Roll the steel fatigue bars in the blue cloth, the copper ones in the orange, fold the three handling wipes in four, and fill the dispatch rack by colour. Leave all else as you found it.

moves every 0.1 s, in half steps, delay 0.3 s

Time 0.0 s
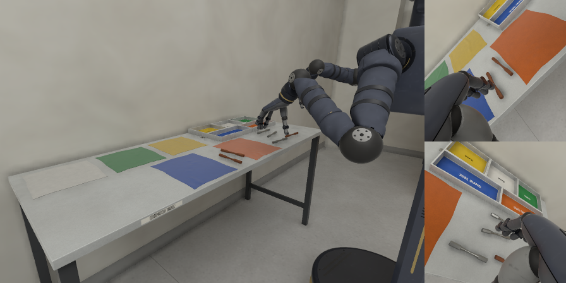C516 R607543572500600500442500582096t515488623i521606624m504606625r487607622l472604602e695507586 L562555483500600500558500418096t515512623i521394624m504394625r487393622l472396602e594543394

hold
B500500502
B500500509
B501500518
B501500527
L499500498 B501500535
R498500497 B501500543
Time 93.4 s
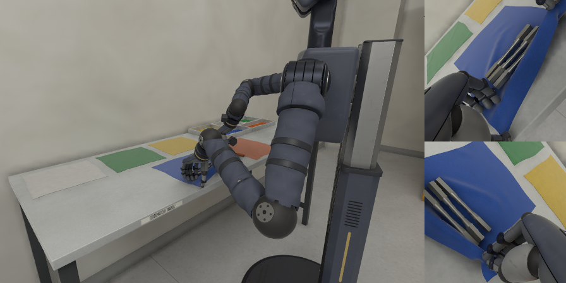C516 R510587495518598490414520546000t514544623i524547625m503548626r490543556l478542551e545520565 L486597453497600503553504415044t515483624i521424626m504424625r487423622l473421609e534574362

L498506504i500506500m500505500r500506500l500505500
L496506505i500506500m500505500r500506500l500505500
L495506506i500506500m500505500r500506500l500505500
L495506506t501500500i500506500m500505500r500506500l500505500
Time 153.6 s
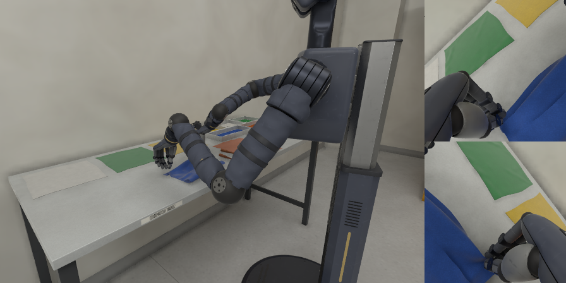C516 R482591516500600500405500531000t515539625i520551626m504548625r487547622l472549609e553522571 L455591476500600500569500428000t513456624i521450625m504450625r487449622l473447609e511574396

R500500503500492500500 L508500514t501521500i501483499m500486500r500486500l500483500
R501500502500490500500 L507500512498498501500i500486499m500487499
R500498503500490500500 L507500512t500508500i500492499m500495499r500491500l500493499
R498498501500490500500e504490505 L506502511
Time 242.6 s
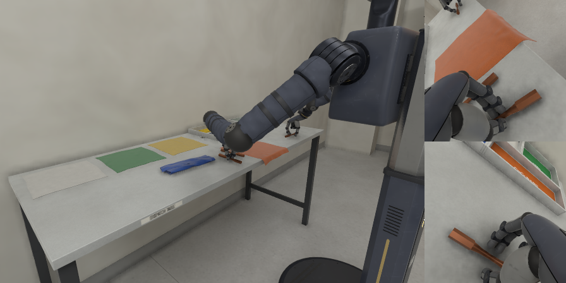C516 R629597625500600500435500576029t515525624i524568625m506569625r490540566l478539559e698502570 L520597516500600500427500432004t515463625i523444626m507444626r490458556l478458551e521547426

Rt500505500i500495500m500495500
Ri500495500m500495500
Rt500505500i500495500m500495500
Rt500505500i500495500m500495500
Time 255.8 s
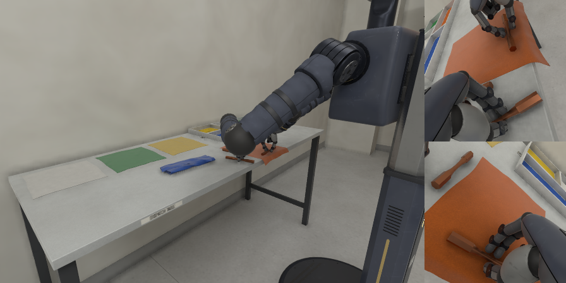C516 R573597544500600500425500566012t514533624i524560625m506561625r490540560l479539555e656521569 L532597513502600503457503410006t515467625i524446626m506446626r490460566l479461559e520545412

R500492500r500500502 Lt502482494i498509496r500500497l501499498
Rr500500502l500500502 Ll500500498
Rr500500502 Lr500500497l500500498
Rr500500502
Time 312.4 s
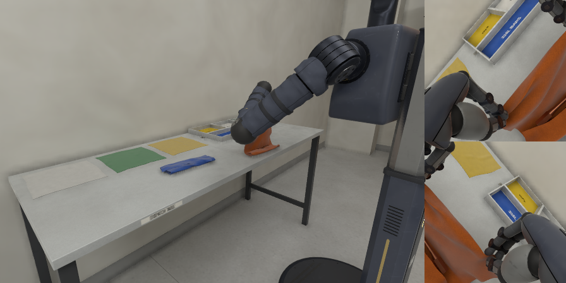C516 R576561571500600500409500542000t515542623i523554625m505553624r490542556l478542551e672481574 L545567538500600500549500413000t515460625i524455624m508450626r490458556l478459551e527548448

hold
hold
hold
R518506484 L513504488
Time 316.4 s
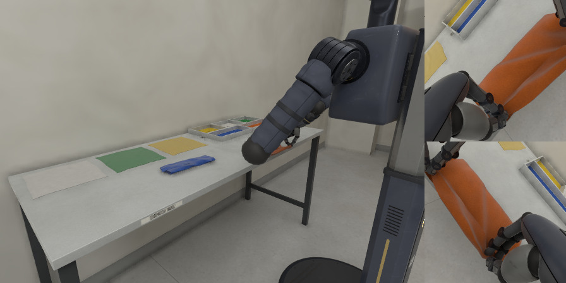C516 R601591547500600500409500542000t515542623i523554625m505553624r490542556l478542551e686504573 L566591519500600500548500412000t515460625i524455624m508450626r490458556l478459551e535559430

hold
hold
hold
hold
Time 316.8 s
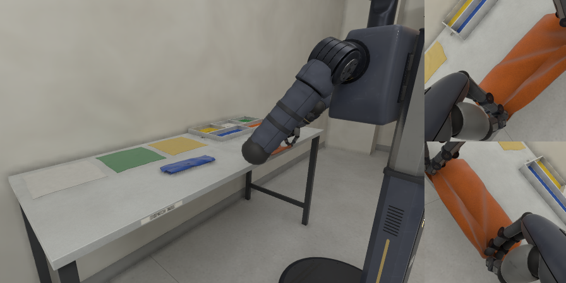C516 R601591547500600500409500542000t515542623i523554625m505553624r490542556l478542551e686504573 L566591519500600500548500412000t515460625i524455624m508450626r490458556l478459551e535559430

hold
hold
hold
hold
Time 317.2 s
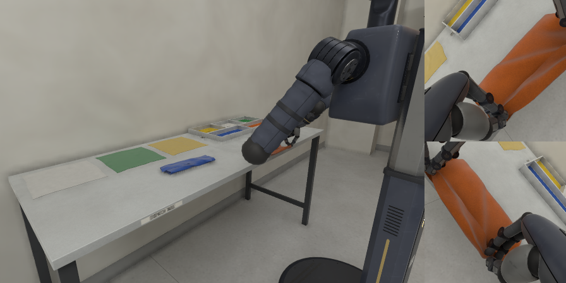C516 R601591547500600500409500542000t515542623i523554625m505553624r490542556l478542551e686504573 L566591519500600500548500412000t515460625i524455624m508450626r490458556l478459551e535559430

hold
hold
hold
hold
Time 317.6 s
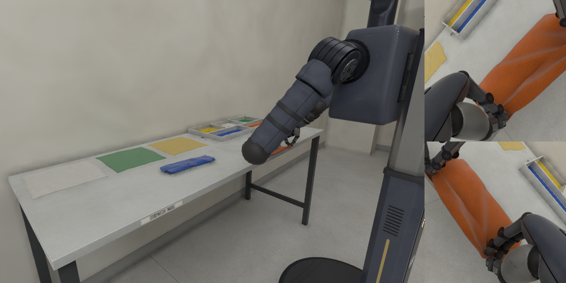C516 R601591547500600500409500542000t515542623i523554625m505553624r490542556l478542551e686504573 L566591519500600500548500412000t515460625i524455624m508450626r490458556l478459551e535559430

hold
hold
hold
hold
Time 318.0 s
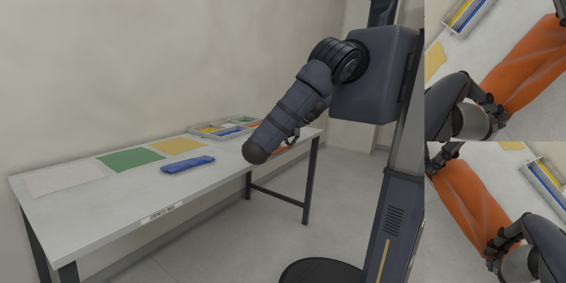C516 R601591547500600500409500542000t515542623i523554625m505553624r490542556l478542551e686504573 L566591519500600500548500412000t515460625i524455624m508450626r490458556l478459551e535559430

hold
hold
hold
hold
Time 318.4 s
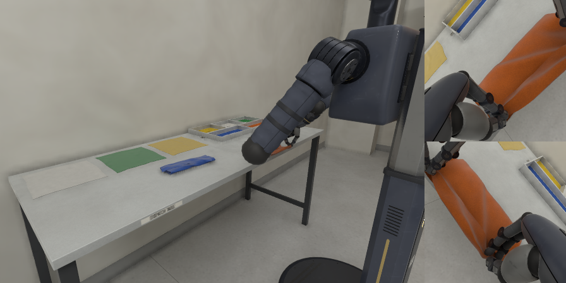C516 R601591547500600500409500542000t515542623i523554625m505553624r490542556l478542551e686504573 L566591519500600500548500412000t515460625i524455624m508450626r490458556l478459551e535559430

hold
hold
hold
hold
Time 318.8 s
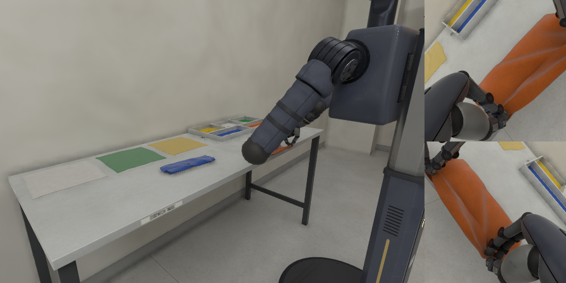C516 R601591547500600500409500542000t515542623i523554625m505553624r490542556l478542551e686504573 L566591519500600500548500412000t515460625i524455624m508450626r490458556l478459551e535559430

hold
hold
hold
hold
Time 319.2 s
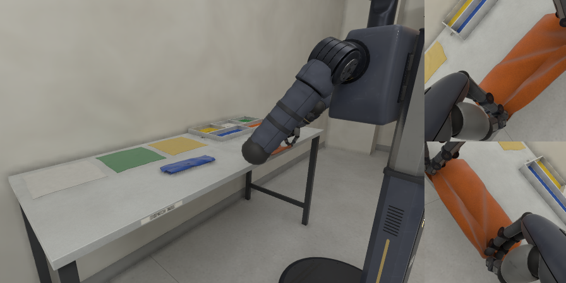C516 R601591547500600500409500542000t515542623i523554625m505553624r490542556l478542551e686504573 L566591519500600500548500412000t515460625i524455624m508450626r490458556l478459551e535559430

hold
hold
hold
hold
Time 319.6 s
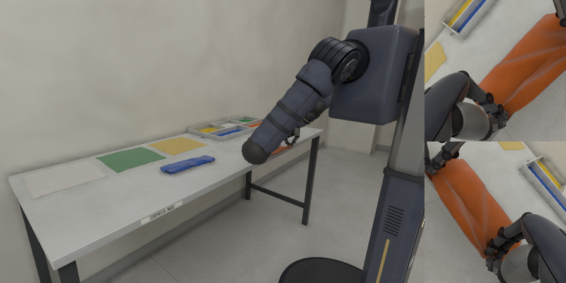C516 R601591547500600500409500542000t515542623i523554625m505553624r490542556l478542551e686504573 L566591519500600500548500412000t515460625i524455624m508450626r490458556l478459551e535559430

hold
hold
hold
hold
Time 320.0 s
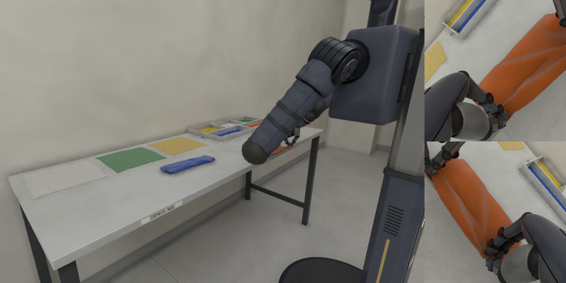C516 R601591547500600500409500542000t515542623i523554625m505553624r490542556l478542551e686504573 L566591519500600500548500412000t515460625i524455624m508450626r490458556l478459551e535559430

hold
hold
R500508500 L502506499
R500518500 L502514496
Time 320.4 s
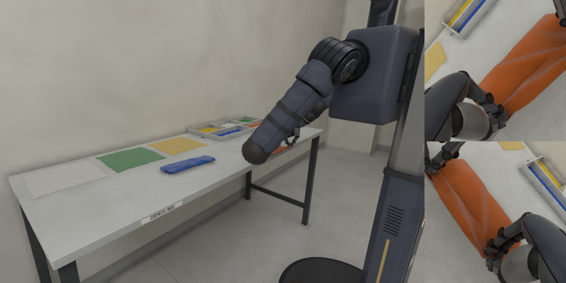C516 R601591547500600500409500542000t515542623i523554625m505553624r490542556l478542551e686504573 L566591519500600500548500412000t515460625i524455624m508450626r490458556l478459551e535559430

R502522499 L502520496e498498491
R502524499 L501520494
R502524499 L502518496
R500520500 L504518495
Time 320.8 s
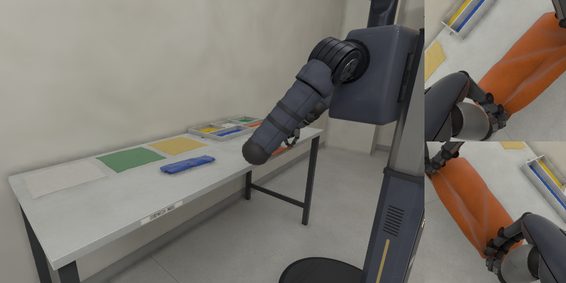C516 R601593547500600500409500542000t515542623i523554625m505553624r490542556l478542551e685506573 L566592518500600499548500412000t515460625i524455624m508450626r490458556l478459551e535560430

R499510498
hold
hold
hold
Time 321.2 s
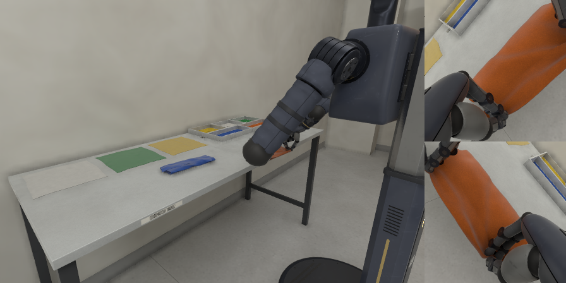C516 R602598547500600500409500542000t515542623i523554625m505553624r490542556l478542551e685509572 L567596518500600499548500412000t515460625i524455624m508450626r490458556l478459551e536560428

R503500500t502510496i499495498m500496497 Lt501483493i498504498m497508495r499500501
Rt501500500i500502500m501503500r500500502l501499503 L500500497t500495497i500495501m498498498r499500503l500501501
R503502498t500488502i501510501m501511501r500498507l501498507 Lt500509499i501485502m500486499r500502508l501502505
R504502495t500484502i501513501m501513501r500498509l501498505 L502502496t500514500i502478503m500483500r500501506l501502508
R505500496m500511501 L502502496t500515500i500482500m500484500r500501503
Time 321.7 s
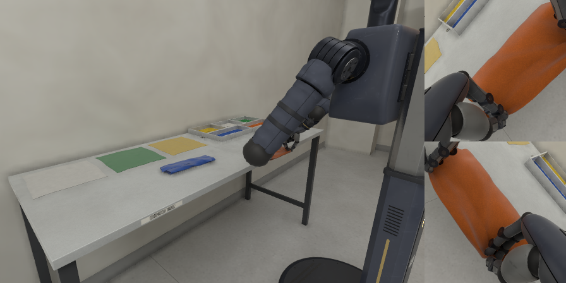C516 R602598547500600500409500542000t515542623i523554625m506553624r490542556l478542551e685509572 L567597517500600500548500412000t515460625i524455624m507450626r490458556l478459551e536560428

R503500498r500499503l500500502 L505500496t500508500m499493500r500500502
R505500496r500500502 L505500494r500500502
R508498494l500500502 L507500492m500501500l500500501
R511498492 L509500488r500500502
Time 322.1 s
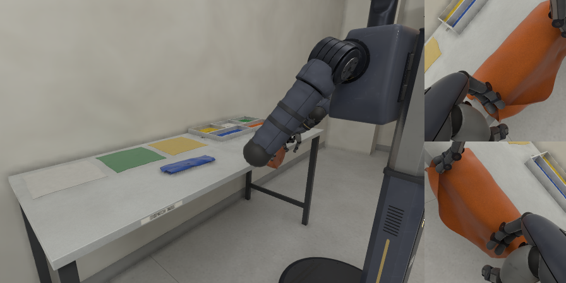C516 R603598546500600500409500542024t515528625i524567626m506567625r490540565l479539557e685509572 L567597517500600500548500412024t515473624i524435626m507433625r490459563l479461559e536560427

R511498492 L512500486
R511496492 L514500485r500501501
R513496490e504496499 L514502485
R511498492 L512502486
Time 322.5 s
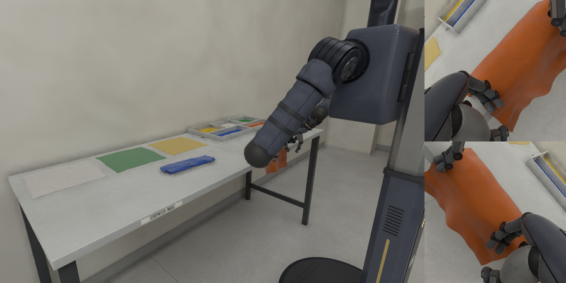C516 R604598545500600500409500542026t515526625i524567626m506568625r490540566l478539559e687510572 L569597515500600500548500412026t515474624i524433625m506433625r490459565l479461560e537560426

R508498494 L509500488
hold
R502500499
hold
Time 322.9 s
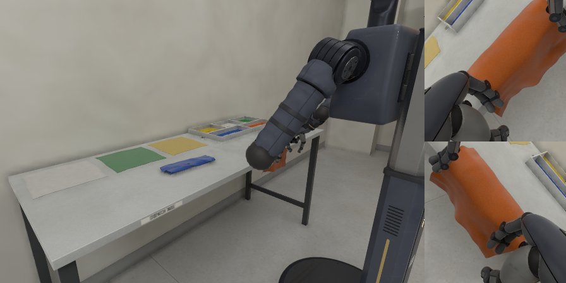C516 R607597543500600500409500542026t515526625i524567626m506568625r490540567l478539559e688509572 L572597512500600500548500412026t515474624i524433625m506433625r490460566l479461560e538561424

L500500500
hold
hold
hold
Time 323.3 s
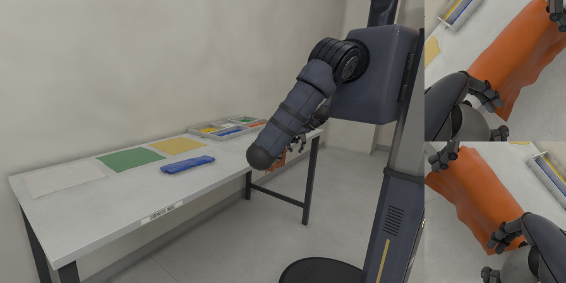C516 R607597543500600500409500542026t515526625i524567626m506568625r490540567l478539559e689509572 L572597511500600499548500412026t515474624i524433625m506433625r490460566l479461560e538562424

hold
hold
hold
hold
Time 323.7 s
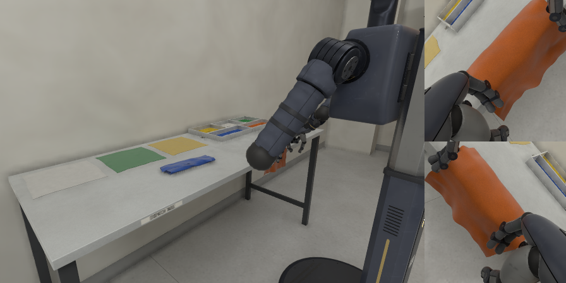C516 R607597543500600500409500542026t515526625i524567626m506568625r490540567l478539559e689509572 L572597511500600500548500412026t515474624i524433625m506433625r490460566l479461560e538562424

hold
hold
hold
hold
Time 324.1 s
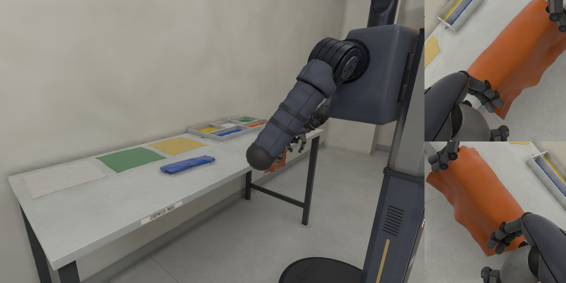C516 R607597543500600500409500542026t515526625i524567626m506568625r490540567l478539559e689509572 L572597511500600500548500412026t515474624i524433625m506433625r490460566l479461560e538562424

hold
R497494500 L501494504503500500500
R493488500501498502500 L502488509503502500500
R488484501502496506500 L503482510504504502500
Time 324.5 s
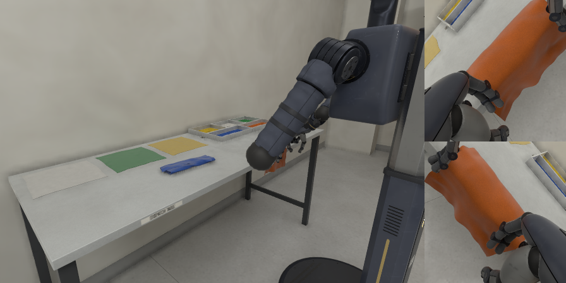C516 R607597543500600500409500542026t515526625i524567626m506568625r490540567l478539559e689509572 L572597511500600500548500412026t515474624i524433625m506433625r490460566l479461560e538562424

R488482501502496506500 L504480512504504502500
R487480500504496505500 L502480513504504502500
R487480500504496505500 L502480513505504504500
R488482501501496504500 L503482510505504504500
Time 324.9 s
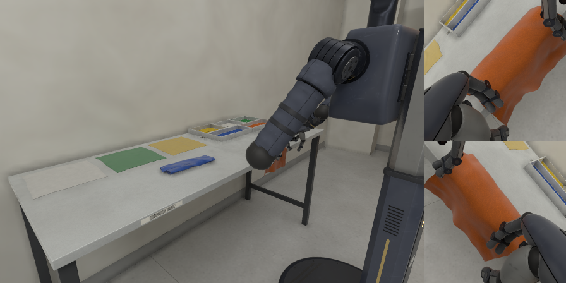C516 R605595543497600501409497541026t515526625i524567626m506568625r490540567l478539559e689509572 L572594513499600502547502412026t515474624i524433625m506433625r490460566l479461560e538561425

R491486502 L502486509e493494510
R496492501501498502500 L502492506e493496508
L500498503502500499500
hold
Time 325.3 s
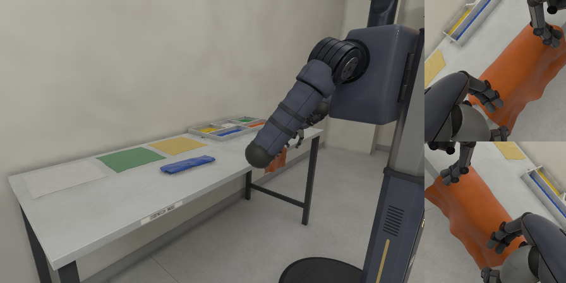C516 R603591543494600502408494538026t515526625i524567626m506568625r490540567l478539559e689507572 L573590516497600505544506410026t515474624i524433625m506433625r490460566l479461560e538561427

hold
hold
Lt515493500i501490501m500495502r500500501
Lt538477493i502465498m500478505r500500517l500501506
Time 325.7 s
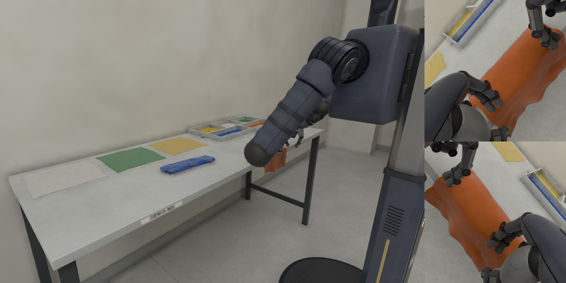C516 R602590543494600503408493537026t515526625i524567626m506568625r490540567l478539559e689507572 L573590516497600506544507410026t515474624i524433625m506433625r490460566l479461560e537561428

Lt549458478i503440484m499444498r497473548l496492530
Lt537444462i502441475m498432484r493421546l488458544
Lt504441455i500463478m498441474r493402516l478427526
Lt489461470r496425487l483429499
Lt486481486i500491492m499489491l492457483
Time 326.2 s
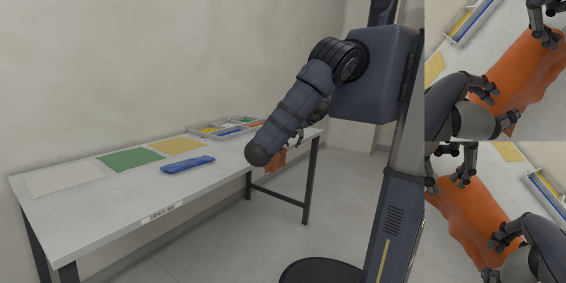C516 R602590543494600503408493537026t515526625i524567626m506568625r490540567l478539559e689507572 L573590516497600506544507410036t551454618i526399624m507408630r490459587l480461570e537561428

Lt492496499m500495495r500490491l500487490
Lr500495495l502493493
Rt515506500i501512501m500505502r500500501 Lt498500501i500498497m500497497r500496496l502495495
Rt539524492i502539496m500526504r500500516l501498505
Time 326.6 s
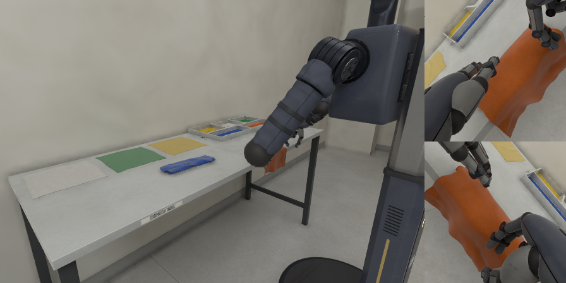C516 R602590543494600503408493537026t515526625i524567626m506568625r490540567l478539559e689507572 L573590516497600506544507410028t558398575i526360601m505350605r483361603l458384593e537561428

Rt550543477i502557486m500558497r497527548l497506529 Lt500499499r500498499
Rt536557461i501557475m498570482r493578546l488541544 Li500499498
Rt503558455i500536477m498558472r493598516l477575525 Lt500499499i500499498
R500498500t488539469i500518484r496575487l483572501 Lt500500499r500500499
